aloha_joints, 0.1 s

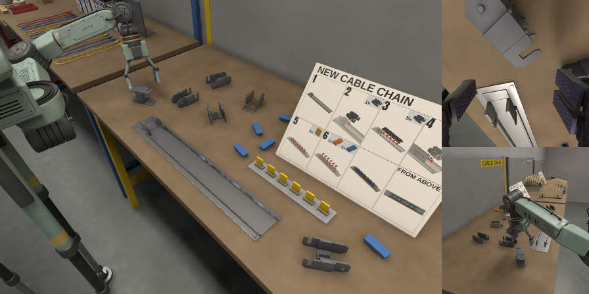R joints -84 97 71 108 -121 -101 74, 595 153 104, -9 -30 -95, 96 -26 -1, 90. Torso joints 611. Base. Camera 187 -777 643, 47 57 -67, 75 -66 -4
[-1.474, 1.697, 1.245, 1.892, -2.116, -1.768, 1.294, 0.75, 0.611, 0.000, 0.000, 0.000]

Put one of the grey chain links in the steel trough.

[-1.416, 1.791, 1.376, 1.721, -2.215, -1.816, 1.743, 1.00, 0.612, 0.000, 0.000, 0.000]
